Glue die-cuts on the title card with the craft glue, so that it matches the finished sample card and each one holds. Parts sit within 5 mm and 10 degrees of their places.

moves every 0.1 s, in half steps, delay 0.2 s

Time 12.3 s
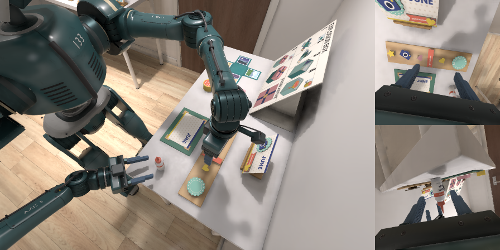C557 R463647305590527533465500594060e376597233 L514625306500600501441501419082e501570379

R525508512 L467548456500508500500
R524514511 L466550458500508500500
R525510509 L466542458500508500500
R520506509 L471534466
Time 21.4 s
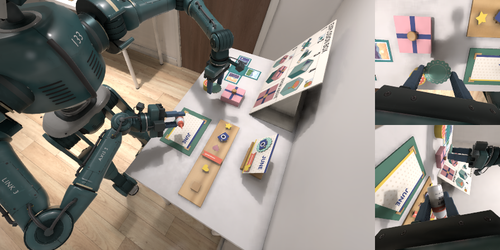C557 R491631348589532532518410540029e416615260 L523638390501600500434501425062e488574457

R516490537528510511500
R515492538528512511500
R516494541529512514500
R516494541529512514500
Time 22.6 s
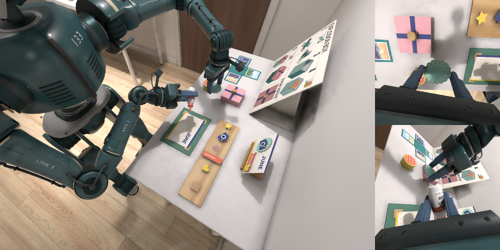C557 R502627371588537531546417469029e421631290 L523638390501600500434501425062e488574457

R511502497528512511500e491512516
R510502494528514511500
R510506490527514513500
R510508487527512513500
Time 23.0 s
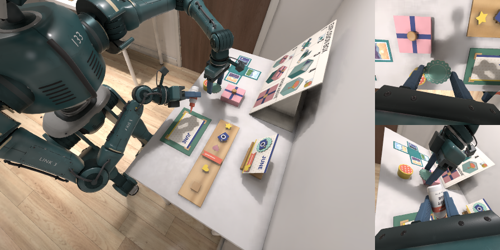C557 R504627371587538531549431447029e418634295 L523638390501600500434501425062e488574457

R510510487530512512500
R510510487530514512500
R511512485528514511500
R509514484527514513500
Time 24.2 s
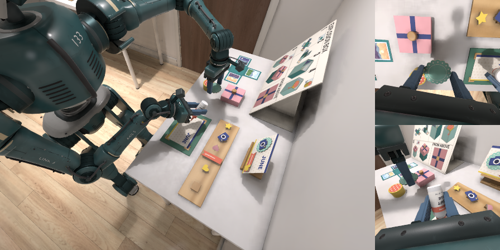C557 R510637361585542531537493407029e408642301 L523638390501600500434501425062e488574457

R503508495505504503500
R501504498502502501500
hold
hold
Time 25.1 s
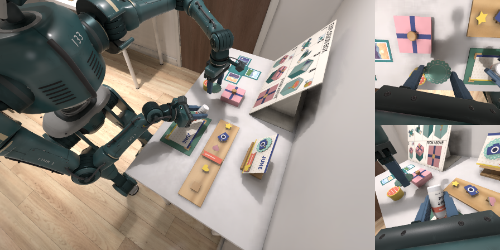C557 R511640360585543531534500406029e406643302 L523638390501600500434501425062e488574457

R499512502
R500512500
R500508500
R500504500
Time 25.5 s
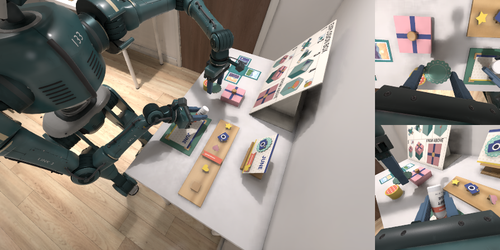C557 R511642360585543531534500406029e405643302 L523638390501600500434501425062e488574457

hold
hold
R500500500500500500507
hold
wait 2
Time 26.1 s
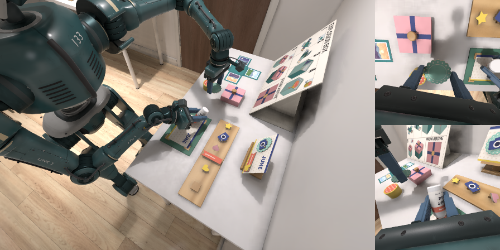C557 R511643360585543531534500406029e405643302 L523638390501600500434501425062e488574457

hold
R500498500500500500509
hold
hold
hold
hold
hold
R500500500500500500505
hold
hold
R500500500500500500505
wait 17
R500500500500500500509
hold
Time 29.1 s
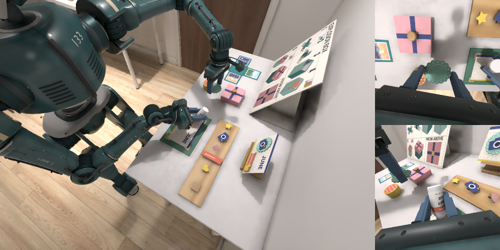C557 R511643360585543531534500406028e405643302 L523638390501600500434501425062e488574457

hold
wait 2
R500500500500500500492
hold
hold
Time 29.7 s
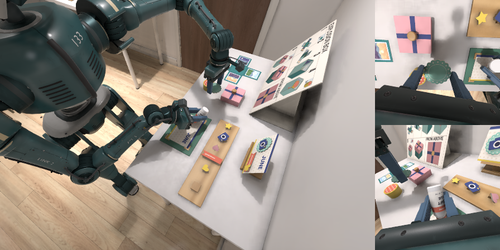C557 R511643360585543531534500406028e405643302 L523638390501600500434501425062e488574457

hold
hold
hold
hold
hold
hold
hold
R500500500500500500490
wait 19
R500500500500500500509
hold
hold
hold
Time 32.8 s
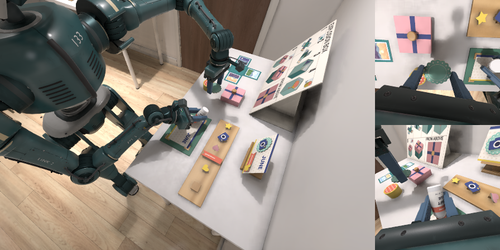C557 R511643360585543531534500406028e405643302 L523638390501600500434501425062e488574457

hold
R500500500500500500505
R500502500
hold
R500504500
hold
R500502500
hold
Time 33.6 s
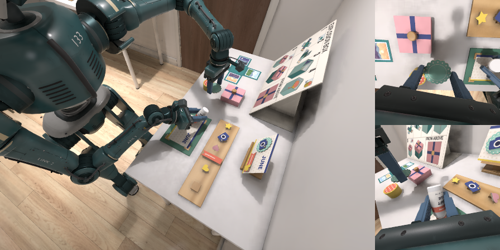C557 R511644360585543531534500406028e405643302 L523638390501600500434501425062e488574457

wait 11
R500500500500500500509
hold
hold
hold
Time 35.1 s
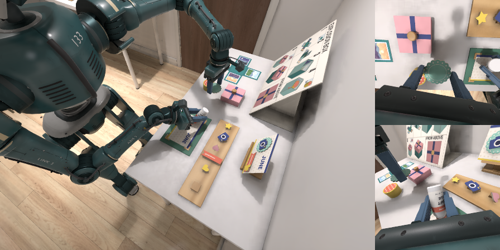C557 R511644360585543531534500406029e405643302 L523638390501600500434501425062e488574457

hold
R501494503500500500505
R499486506
R498486512e509494500
R498492520
R499500522e511494504
R499504522
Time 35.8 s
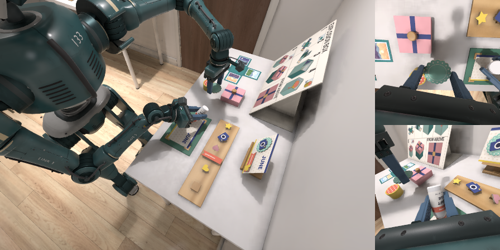C557 R511642363585543530534500406028e406642303 L523638390501600500434501425062e488574457

R501506514e507498499
R500508504
R501508498
R500506500
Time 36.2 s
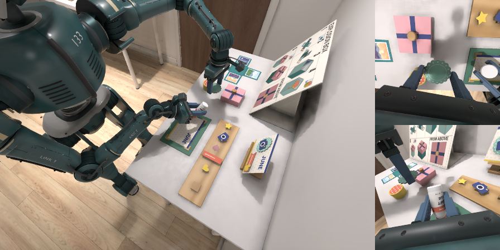C557 R511643366585543531534500406028e408642303 L523638390501600500434501425062e488574457

R500504500
hold
hold
hold
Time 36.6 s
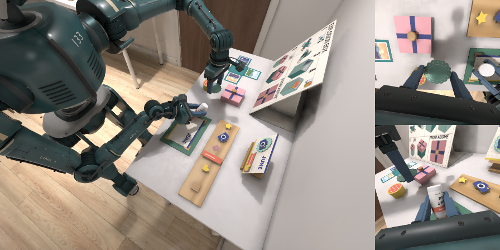C557 R511644366585543531534500406028e408642303 L523638390501600500434501425062e488574457

R501494498
R504488497
R510490494
R518494489
R521498487
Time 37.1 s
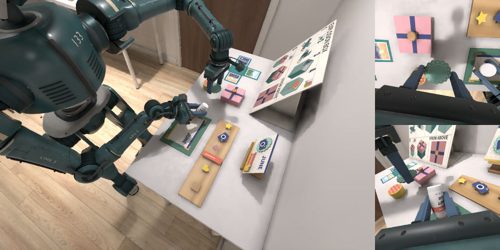C557 R511642365585543531534500406028e409641303 L523638390501600500434501425062e488574457

R518502487
R511506492
R504508497
R500508500
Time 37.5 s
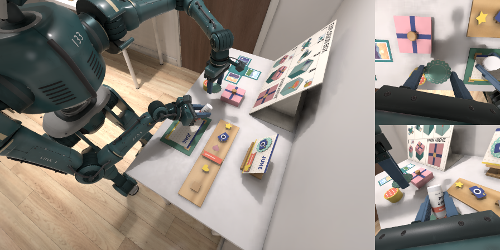C557 R516642363585543531534500406028e411640302 L523638390501600500434501425062e488574457

R500506500
R500504500
hold
hold
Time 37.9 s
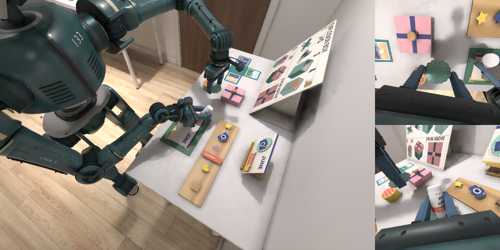C557 R516644363585543531534500406028e411640302 L523638390501600500434501425062e488574457

hold
R500494500
R502490501
R502486501
R500486500
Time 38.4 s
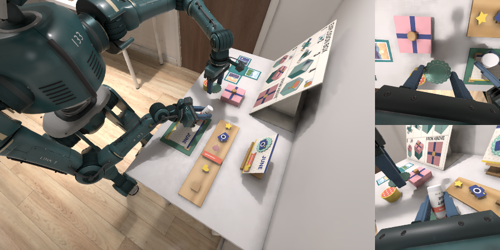C557 R516643363585543531534500406028e411640302 L523638390501600500434501425062e488574457

R500486500
R500490500
hold
hold
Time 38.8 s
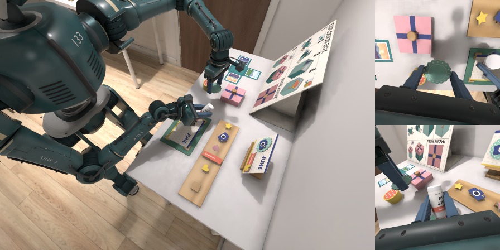C557 R516640363585543531534500406028e412639302 L523638390501600500434501425062e488574457

hold
R490492492500500500509
R480484482
R472478473
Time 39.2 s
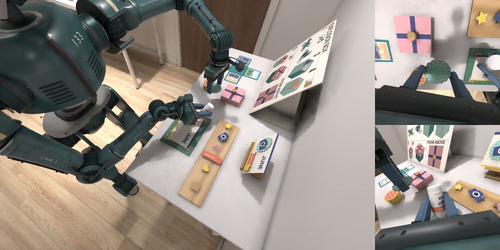C557 R515639362585543531534500406028e412640301 L523638390501600500434501425062e488574457

R467476468
R462482461
R462490458 L498500499
R459494454 L493500492
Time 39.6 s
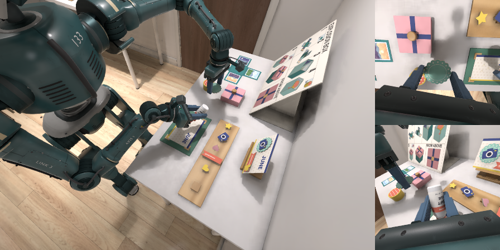C557 R507635354585543531534500406029e407641294 L523638390501600500434501425062e488574457

R460496453 L488500484
R460496453e461500451 L482502474
R459496454 L477502467
R459496454 L476502466
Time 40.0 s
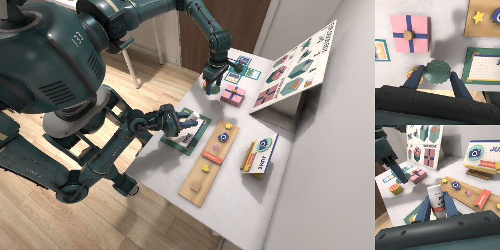C557 R499634344585543531534500406029e398642284 L521638387501600500434501425062e489574455

R460498453 L474502465
R461498451 L474506465
R459500450 L472510464
R460498448 L473510467
